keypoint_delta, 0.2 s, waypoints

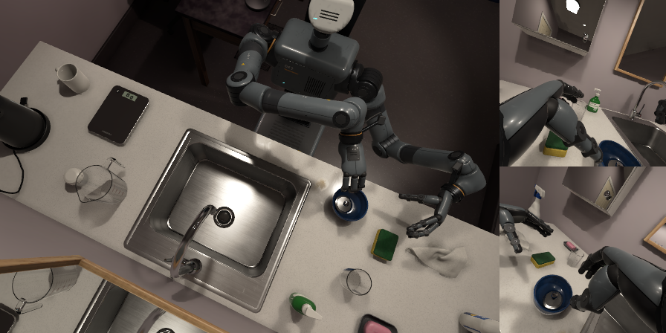R 325 863 200, 14 95 -27, -1 -28 -96, 46, tips 17 16 124, 26 78 125, 6 78 124, -15 78 121. L 499 896 96, -91 42 -6, 9 33 94, 96, tips 17 13 122, 29 -106 123, 6 -107 125, -18 -107 121. Camera 1224, 0 96 27, 100 0 0

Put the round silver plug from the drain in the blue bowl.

done
